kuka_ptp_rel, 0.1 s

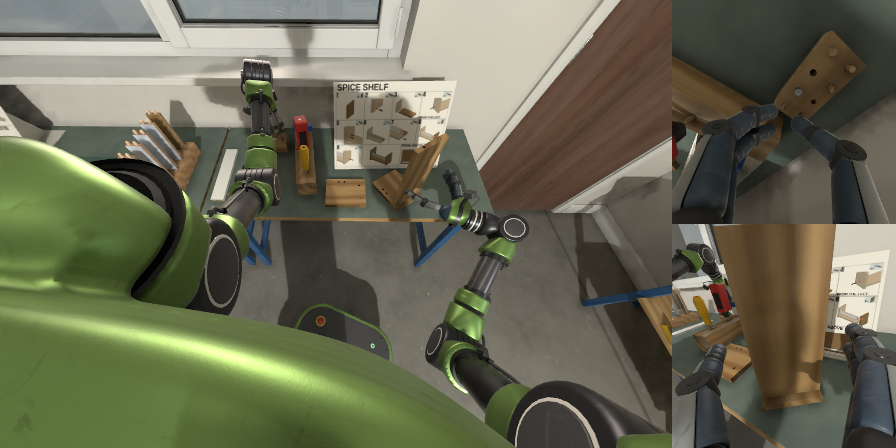R joints 8 10 98 91 -100 20, 601 -65 161, 62 78 -5, 78 -62 1, 126, tips 0 -75 145, 12 74 147, -12 74 147. L joints 27 46 69 -11 -81 -151, 686 534 108, 4 -14 -99, 57 82 -10, 15, tips 0 16 145, 12 -15 146, -12 -16 146. Torso joints 462. Base. Camera 94 26 709, 43 19 -88, 40 -92 0

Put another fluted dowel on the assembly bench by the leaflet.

L: PTP_REL {A1 -0.02, A2 -0.51, A3 -0.44, A4 -0.02, A5 0.99, A6 0.07}
L: GRIP(15.3)
